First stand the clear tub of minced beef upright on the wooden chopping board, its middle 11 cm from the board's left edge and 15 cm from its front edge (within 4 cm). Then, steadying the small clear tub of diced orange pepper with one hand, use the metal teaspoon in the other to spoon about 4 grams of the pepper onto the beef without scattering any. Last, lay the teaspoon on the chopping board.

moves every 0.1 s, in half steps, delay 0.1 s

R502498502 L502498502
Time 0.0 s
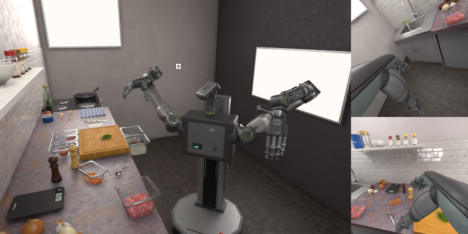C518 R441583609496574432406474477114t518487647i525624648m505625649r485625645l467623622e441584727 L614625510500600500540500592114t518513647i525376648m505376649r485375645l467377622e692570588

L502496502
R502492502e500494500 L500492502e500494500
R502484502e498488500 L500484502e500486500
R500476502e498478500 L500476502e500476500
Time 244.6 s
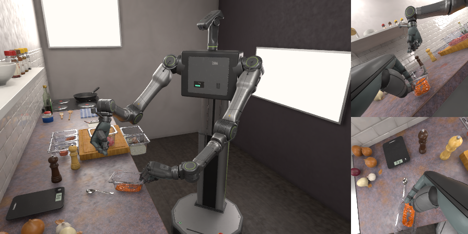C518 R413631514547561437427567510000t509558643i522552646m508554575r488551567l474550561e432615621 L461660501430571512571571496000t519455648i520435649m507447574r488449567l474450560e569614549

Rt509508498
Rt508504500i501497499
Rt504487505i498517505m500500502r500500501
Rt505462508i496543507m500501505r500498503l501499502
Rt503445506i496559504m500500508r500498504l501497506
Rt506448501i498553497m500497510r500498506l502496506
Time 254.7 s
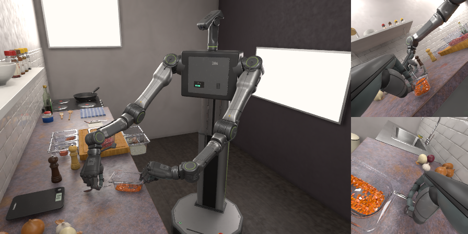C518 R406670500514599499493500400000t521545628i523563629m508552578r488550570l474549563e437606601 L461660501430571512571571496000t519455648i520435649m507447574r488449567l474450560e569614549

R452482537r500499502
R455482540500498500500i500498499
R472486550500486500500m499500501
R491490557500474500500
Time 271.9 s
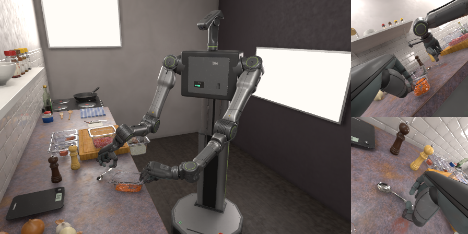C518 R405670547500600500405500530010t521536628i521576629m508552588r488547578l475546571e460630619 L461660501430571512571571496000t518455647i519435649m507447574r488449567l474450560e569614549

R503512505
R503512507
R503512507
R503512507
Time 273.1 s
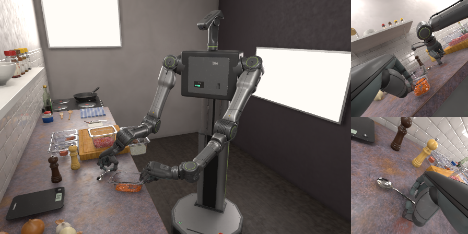C518 R405677548500600500405500530010t521536628i521576629m508552588r488547578l475546571e461632621 L461660501430571512571571496000t518455647i519435649m507447574r488449567l474450560e569614549

R504506501
R502506500
R504496501
hold
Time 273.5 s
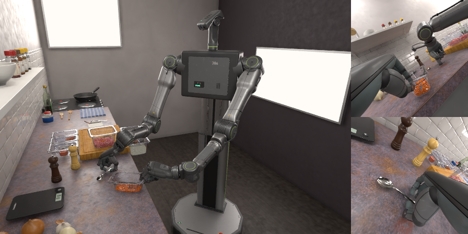C518 R405677548500600500405500530010t521536628i521576629m508552588r488547578l475546571e461632621 L461660501430571512571571496000t518455647i519435649m507447574r488449567l474450560e569614549

Ri500500501
Ri500500501
hold
R502498502
Rt500501500i500498500
Rt500504500i501495500
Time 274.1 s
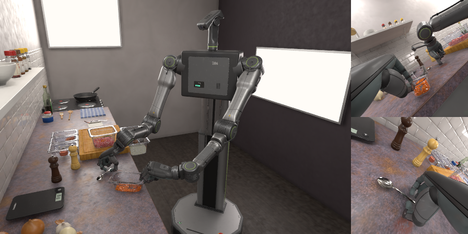C518 R405677548500600500405500530009t521537628i521575630m508552588r488547578l475546571e461632621 L461660501430571512571571496000t519455647i519435649m507447574r488449567l474450560e569614549

hold
Rt500503500i500495500
Rt500502500i500495500
R504498501i500495500
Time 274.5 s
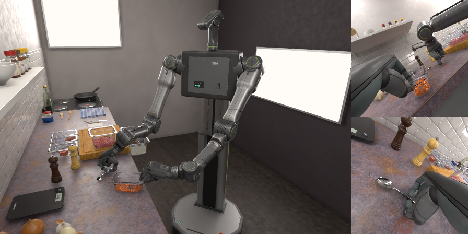C518 R405677548500600500405500530002t521540628i522569629m508552588r488547578l475546571e461632621 L461660501430571512571571496000t519455647i519435649m507447574r488449567l474450560e569614549

Rt500503500i501495500
Rt500504500i501496500
Rt500504500i501496500
Rt500499500i499500500
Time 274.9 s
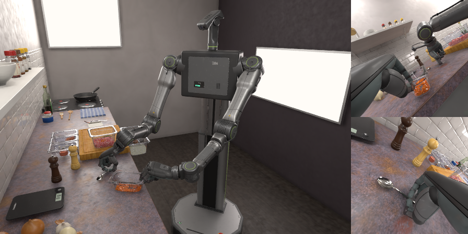C518 R405677548500600500405500530000t521543628i523564630m508552588r488547578l475546571e461632621 L461660501430571512571571496000t519455647i519435649m507447574r488449567l474450560e569614549

Rt500502499i500498499m500500499r500501499l500501499
Rt500503498i500497498m500500496r500500496l501500497
Rt500504498l501500497
Ri501496499m500500496r500500496l501500497
Rm500500496r500500497l500500497
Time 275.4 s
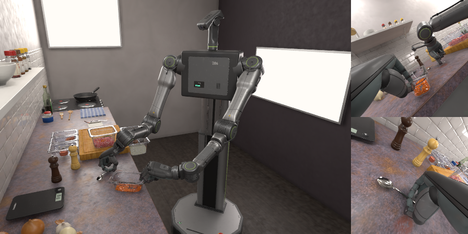C518 R405677548500600500405500530000t521544627i522564629m508552584r489547575l475546568e461632621 L461660501430571512571571496000t519455647i519435649m507447574r488449567l474450560e569614549

Rm500500496r500500497l500500497
Ri500497498m500500496r500501497l500501497 Lt500492498
hold
Rm500501497r499501498l500501498
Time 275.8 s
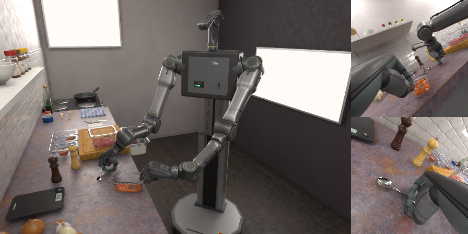C518 R405677548500600500405500530000t521543628i522563629m508552579r489548571l475547564e461632621 L461660501430571512571571496000t518455648i519435649m507447574r488449567l474450560e569614549

hold
Rr499501498l500501499
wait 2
R502492502r500502499
R502486502
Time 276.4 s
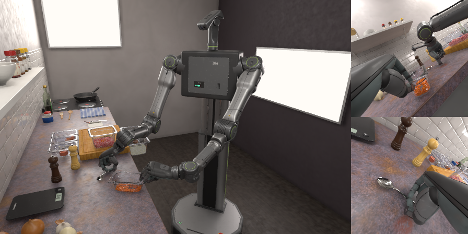C518 R405677548500600500405500530000t521543628i522564629m508553577r488549568l474549562e461632621 L461660501430571512571571496000t518455648i519435649m507447574r488449567l474450560e569614549

R502480500
R502476500
R504476501
R502474502
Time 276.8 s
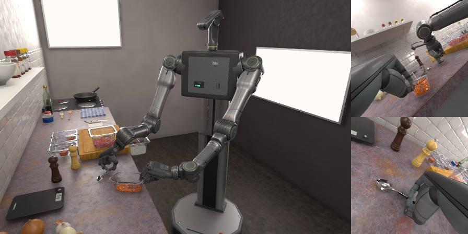C518 R405675548500600500405500530000t520543628i523563629m508553577r488551568l474549562e461631621 L461660501430571512571571496000t518455648i519435649m507447574r488449567l474450560e569614549

R502474500
R502470500
R504468501
R504468503
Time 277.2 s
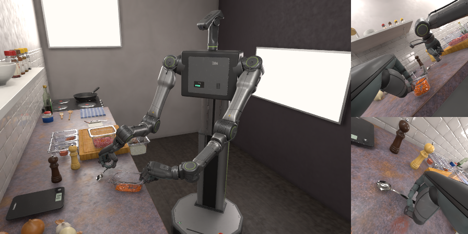C518 R405671548500600500405500530000t520544628i523563629m508553577r488551568l474549562e460631620 L461660501430571512571571496000t518455648i519435649m507447574r488449567l474450560e569614549

R502476502
R502486502
hold
hold
